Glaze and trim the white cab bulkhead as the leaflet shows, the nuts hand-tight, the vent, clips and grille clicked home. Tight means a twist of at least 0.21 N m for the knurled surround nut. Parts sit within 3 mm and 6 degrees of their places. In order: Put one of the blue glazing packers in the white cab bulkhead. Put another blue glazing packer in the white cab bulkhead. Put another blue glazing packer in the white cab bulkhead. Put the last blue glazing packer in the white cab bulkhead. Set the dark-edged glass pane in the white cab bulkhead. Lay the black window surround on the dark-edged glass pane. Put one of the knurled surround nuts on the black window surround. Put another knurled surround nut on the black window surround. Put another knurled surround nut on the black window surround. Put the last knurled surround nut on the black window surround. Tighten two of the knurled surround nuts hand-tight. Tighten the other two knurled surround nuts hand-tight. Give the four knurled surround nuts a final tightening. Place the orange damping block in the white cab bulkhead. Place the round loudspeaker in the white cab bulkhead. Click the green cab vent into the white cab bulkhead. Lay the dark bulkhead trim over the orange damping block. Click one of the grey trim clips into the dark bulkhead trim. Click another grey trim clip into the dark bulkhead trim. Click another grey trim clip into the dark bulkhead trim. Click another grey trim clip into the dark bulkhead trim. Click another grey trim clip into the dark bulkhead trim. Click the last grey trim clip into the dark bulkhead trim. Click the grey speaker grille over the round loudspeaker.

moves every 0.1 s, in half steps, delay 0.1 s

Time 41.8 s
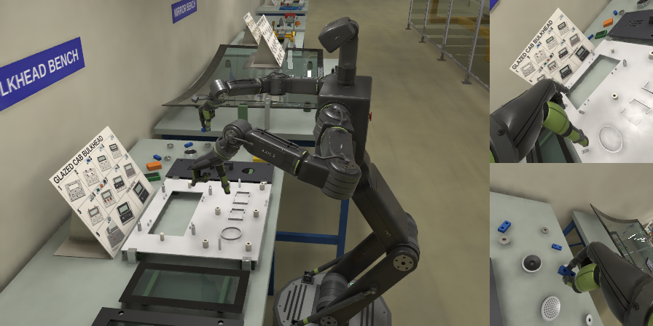C526 R451679716500600500446500584003t517534625i518558626m506545562r490543556l478542551e530638735 L468662547499600500591501458071t515513623i516396624m506457574r490460566l479461560e555632503

B507508542
B509510551
B511511559
B511512564
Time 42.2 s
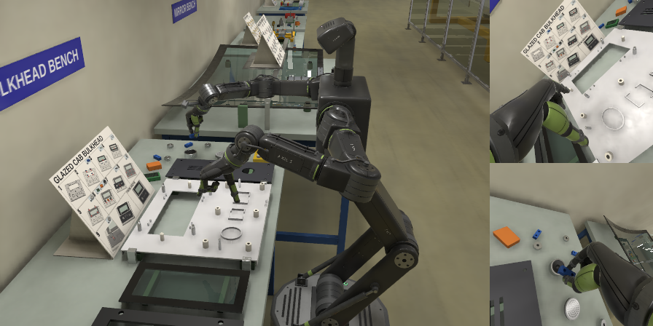C526 R438679696500600500436500577003t517534625i518558626m506545562r490543556l478542551e514638725 L476662530499600500595501469071t515513623i516396624m506457574r490460566l479461560e568632498

B512513570
B513514576
B513514578
B513515579
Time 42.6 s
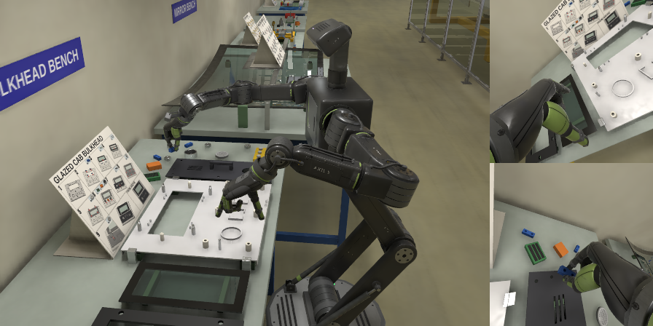C526 R422679659500600500422500562003t517534625i518558626m506545562r490543556l478542551e489638703 L493662505499600500599501490071t515513623i516396624m506457574r490460566l479461560e590632492

B513515578
B513514576
B512514574
B511513568
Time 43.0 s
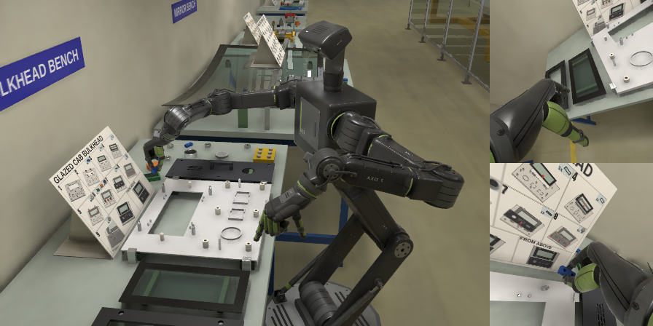C526 R413679613500600500409500542003t517534625i518558626m506545562r490543556l478542551e468638673 L519662481499600500599501514071t515513623i516396624m506457574r490460566l479461560e616632492

B511511561
B510510555
B508508546
B506507537
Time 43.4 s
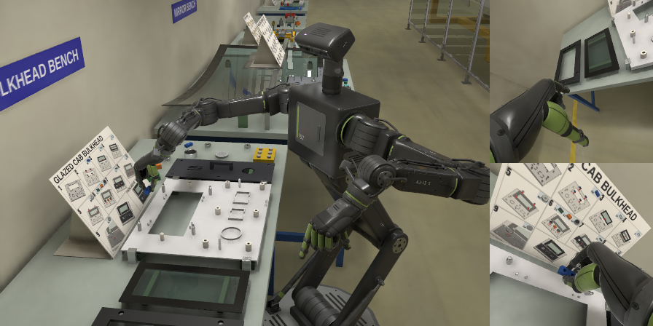C526 R414679577500600500403500524003t517534625i518558626m506545562r490543556l478542551e457638646 L543662467499600500595501532071t515513623i516396624m506457574r490460566l479461560e637632496

R502498504 B505505527
B503503516
hold
hold
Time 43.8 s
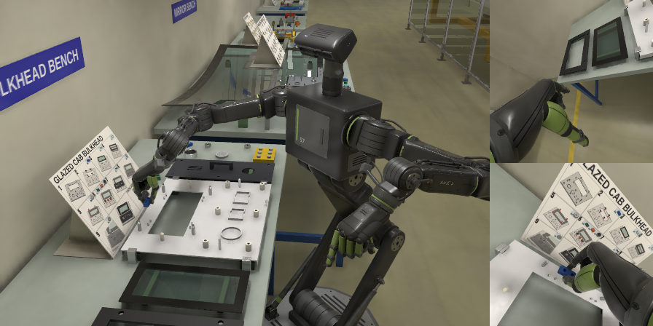C526 R417679560500600500401500515003t517534625i518558626m506545562r490543556l478542551e454638633 L555662462499600500591501540071t515513623i516396624m506457574r490460566l479461560e646632499

hold
hold
hold
R500500500
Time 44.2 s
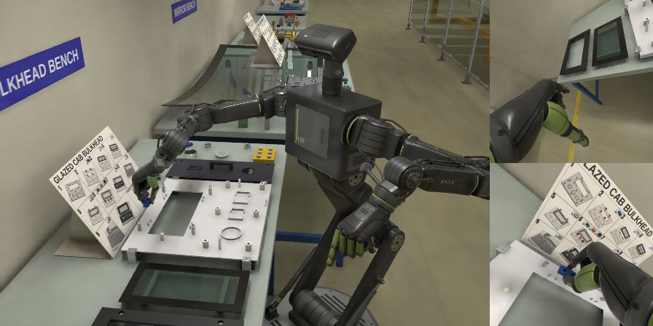C526 R417679560500600500401500515003t517534625i518558626m506545562r490543556l478542551e454638633 L555662462500600499591501540071t515513623i516396624m506457574r490460566l479461560e646632499

R500514497
R501532493
R501548496499498502500
R500552500
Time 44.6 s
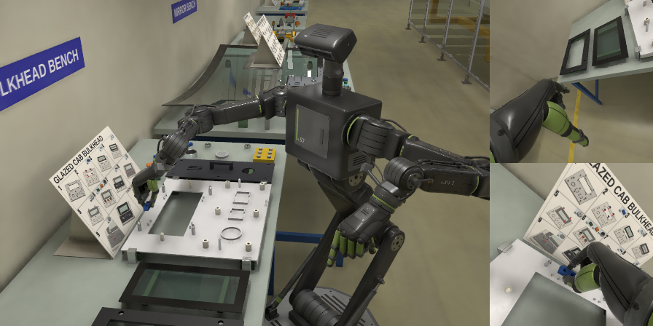C526 R417683559500600500401500515003t517534625i518558626m506545562r490543556l478542551e454640632 L555662462500600500591501541071t515513623i516396624m506457574r490460566l479461560e646632499

R500544503
R502528504
R502512504
hold
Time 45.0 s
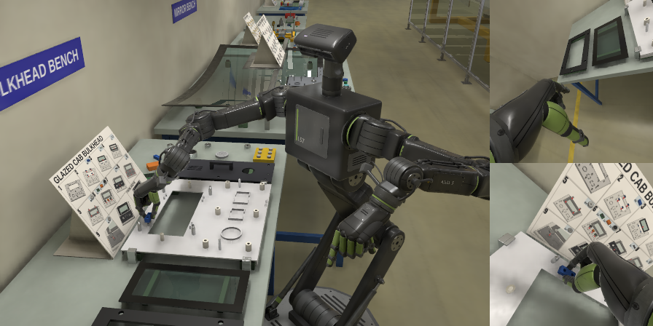C526 R417693559500600500401500514003t517534625i518558626m506545562r490543556l478542551e455645632 L555662462500600499591501540071t515513623i516396624m506457574r490460566l479461560e646632499

R500498503
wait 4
R500498503500502500500
R499500507500504500500
hold
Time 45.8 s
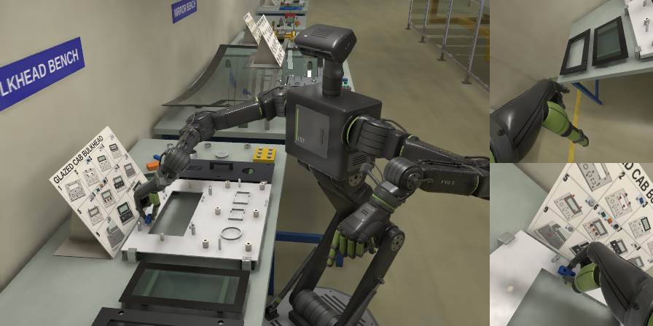C526 R417693559500600500401500515003t517534625i518558626m506545562r490543556l478542551e455645632 L555662462500600499591501541071t515513623i516396624m506457574r490460566l479461560e646632499

R499504504500502500500
R497504503
R497502500
hold
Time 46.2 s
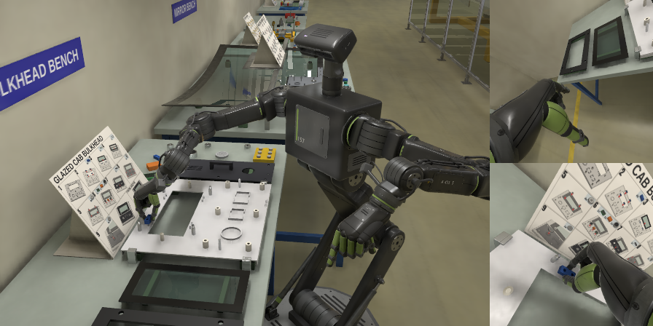C526 R416694559500600500401500517003t517534625i518558626m506545562r490543556l478542551e455646632 L555662462500600499591501541071t515513623i516396624m506457574r490460566l479461560e646632499

R503498503
R505500504
R503500508
R501500508
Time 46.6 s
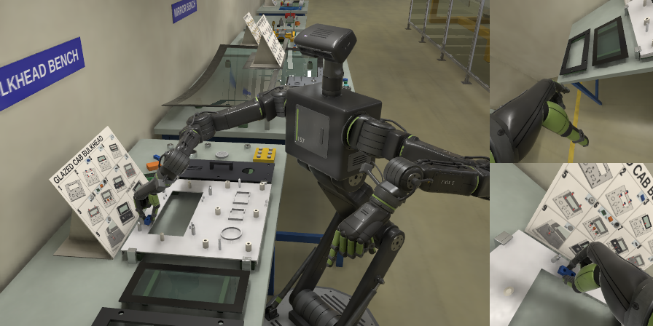C526 R417695559500600500401500517003t517534625i518558626m506545562r490543556l478542551e455646631 L555662462500600499591501540071t515513623i516396624m506457574r490460566l479461560e646632499

R498500506
R496498502
R497498500
R498500499
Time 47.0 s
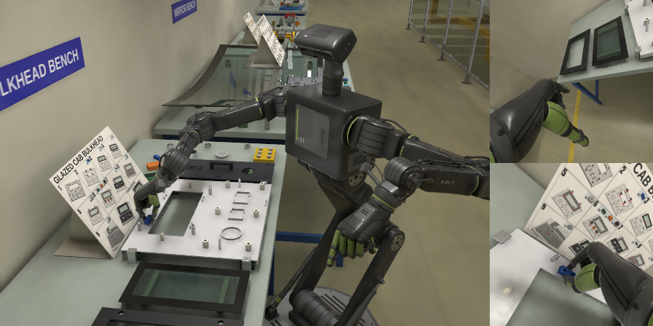C526 R416695560500600500401500516003t517534625i518558626m506545562r490543556l478542551e455646632 L555662462500600499591501541071t515513623i516396624m506457574r490460566l479461560e646632499

R502504501
R503508503
R503510503
R502512501
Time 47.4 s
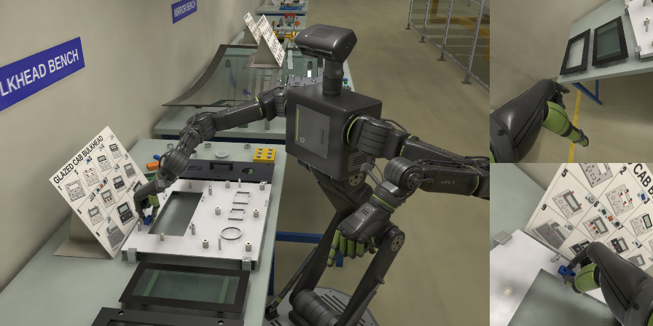C526 R416695559499600500401499517003t518534624i518558626m506545562r490543556l478542551e455646632 L555662462499600499591501541071t515513623i516396624m506457574r490460566l479461560e646632499

R500498503
hold
hold
hold
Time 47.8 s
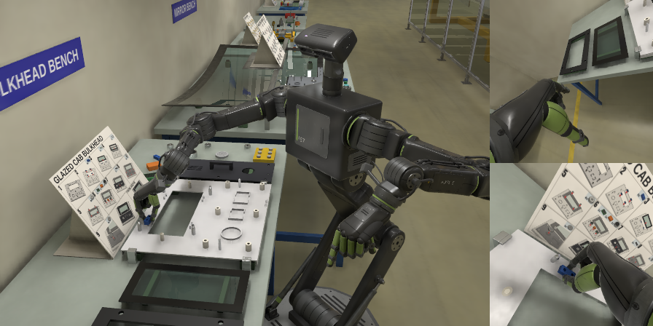C526 R416695559500600500401500517003t518534624i518559626m506545562r490543556l478542551e455646632 L555662462500600499591501541071t515513623i516396624m506457574r490460566l479461560e646632499

hold
Rt502525490i503474488
R502498501
hold
